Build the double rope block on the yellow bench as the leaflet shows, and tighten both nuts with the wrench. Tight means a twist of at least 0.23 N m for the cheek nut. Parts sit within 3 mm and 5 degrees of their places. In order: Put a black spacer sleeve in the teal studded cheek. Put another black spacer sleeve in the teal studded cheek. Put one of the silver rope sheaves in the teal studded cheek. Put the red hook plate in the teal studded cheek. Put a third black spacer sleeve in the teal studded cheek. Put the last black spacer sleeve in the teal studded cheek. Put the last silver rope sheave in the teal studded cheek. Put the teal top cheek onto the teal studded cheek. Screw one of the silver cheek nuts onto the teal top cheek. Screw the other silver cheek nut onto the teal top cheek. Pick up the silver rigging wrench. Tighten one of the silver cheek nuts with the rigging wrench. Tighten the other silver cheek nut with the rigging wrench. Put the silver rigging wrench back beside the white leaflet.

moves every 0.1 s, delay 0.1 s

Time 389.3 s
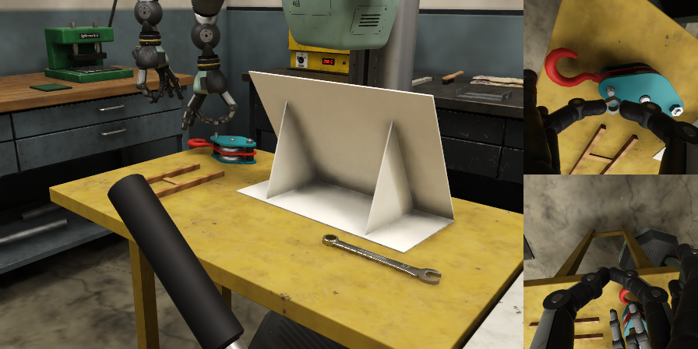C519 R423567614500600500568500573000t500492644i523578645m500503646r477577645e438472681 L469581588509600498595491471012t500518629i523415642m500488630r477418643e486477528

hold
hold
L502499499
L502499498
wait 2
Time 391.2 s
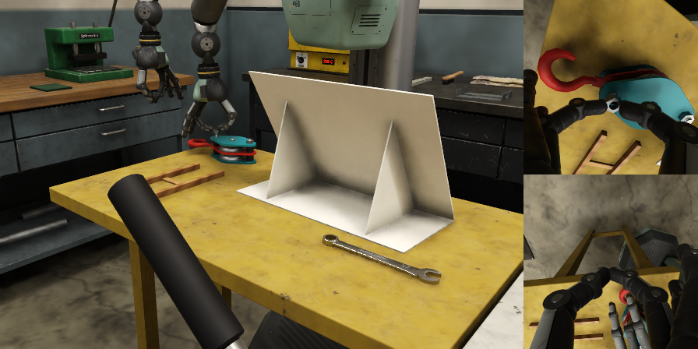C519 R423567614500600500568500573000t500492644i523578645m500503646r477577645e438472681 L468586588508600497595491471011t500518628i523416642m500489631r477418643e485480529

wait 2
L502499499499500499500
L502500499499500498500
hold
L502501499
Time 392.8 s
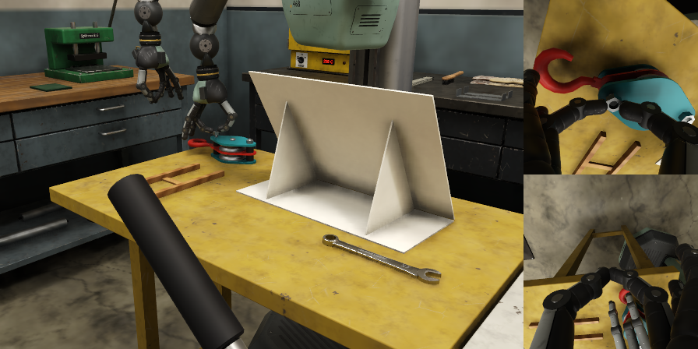C519 R423567614500600500568500573000t500492644i523578645m500503646r477577645e438472681 L468587588510599496595489470011t500518628i523417643m500489631r477418643e485481530

L502501499500513500500
L502501499500517500500
L502501500500518500500t500497499i500501500m500506496
L502501500500518500500e499492509
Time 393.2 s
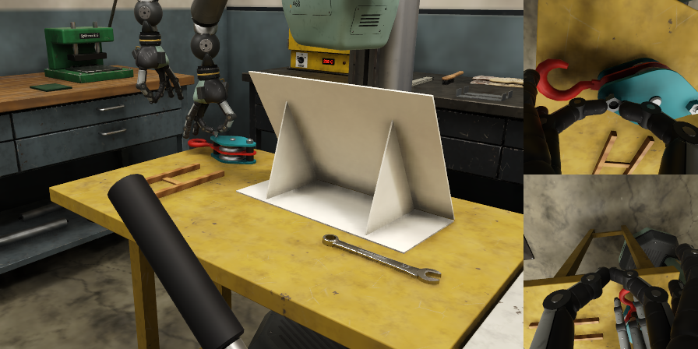C519 R423567614500600500568500573000t500492644i523578645m500503646r477577645e438472681 L468587588510599494587489451011t500518628i523417643m500489631r477418643e485479532

L502501500500519500500
L502501500500519500500
L502501500500518500500
L502501500500518500500
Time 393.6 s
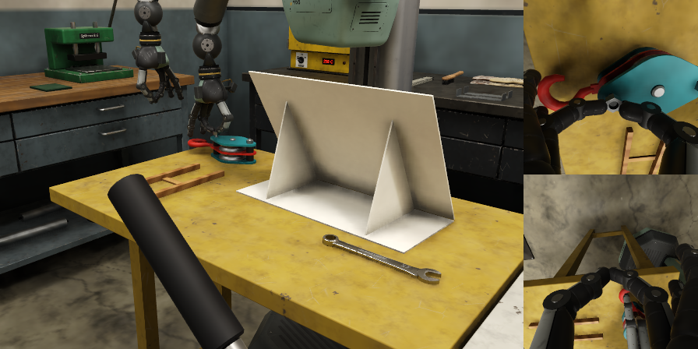C519 R423567614500600500568500573000t500492644i523578645m500503646r477577645e438471680 L469587588508599491570488429011t500518628i523418643m500489631r477418643e485476535

L502501499500519501500e500500502
L502500499500519501500e500505499
L502500499500518500500
L502500499500518500500
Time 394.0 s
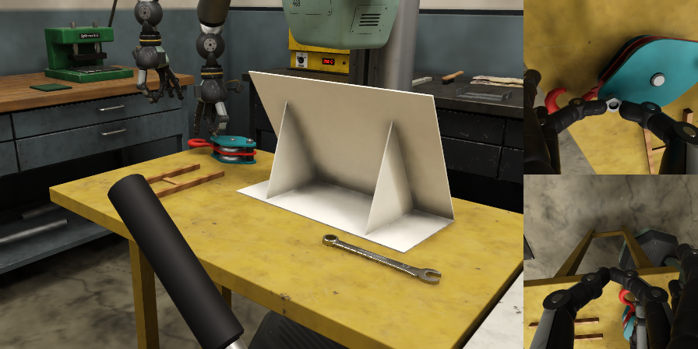C519 R423567614500600500568500573000t500492644i523578645m500503646r477577645e438471681 L469587588505599490547489413011t500518628i523418643m500489631r477418643e485476536

L502500500500519500500
L502500500500519500500e500501501
L502500500500518500500e500506498
L502500500501518500500
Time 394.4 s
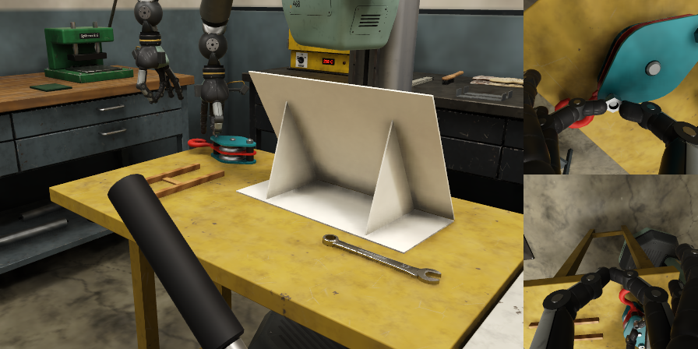C519 R423567614500600500568500573000t500492644i523578645m500503646r477577645e438472681 L469587589502599488521488403011t500518628i523418643m500489631r477418643e485475537

L502500500501518500500
L502500500500518500500
L502500500500518500500e499502499
L503500500500518500500e499507495
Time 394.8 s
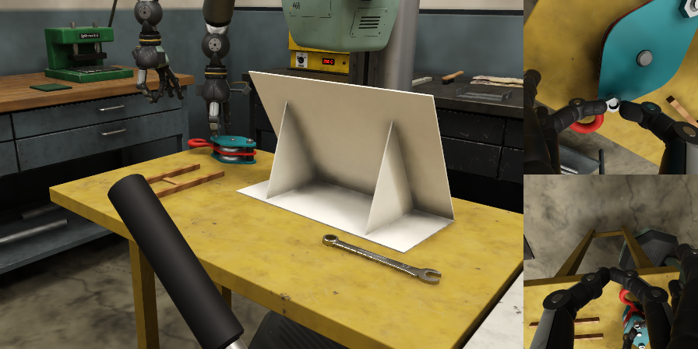C519 R423567614500600500568500573000t500492644i523578645m500503646r477577645e438472681 L469587589499599489493489401011t500518628i523418643m500489631r477418643e485474537

L503501500500518500500
L503500500500518500500
L503500499500518500500
L503500499500518500500e500503495
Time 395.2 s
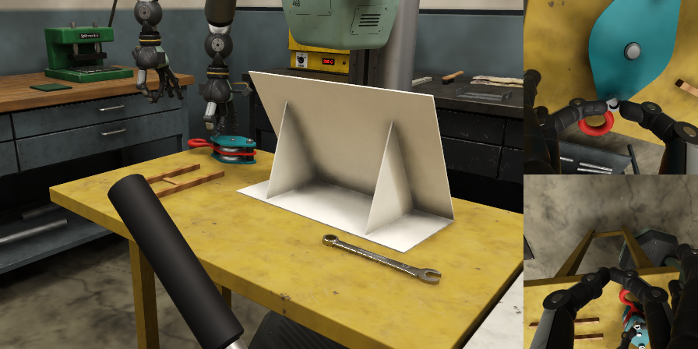C519 R423567614500600500568500573000t500492644i523578645m500503646r477577645e438471681 L469587589496599489466489406011t500518628i523418643m500489630r477418643e485475536

L503500499500518500500e500508492
L502500499501518500500
L502500499501518500500e500505492
L502500499500518500500e500509493
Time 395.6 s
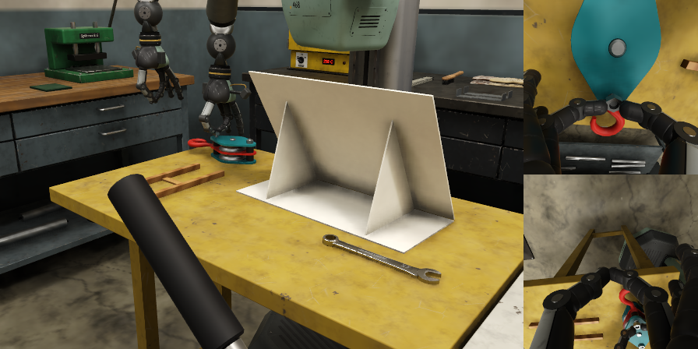C519 R423567614500600500568500573000t500492644i523578645m500503646r477577645e438472681 L470587589493599492442489419011t500518628i523418643m500489630r477418643e485475533

L502500499500518500500
L503500499500518500500
L503500499500518500500
L503500499500518500500e501504494
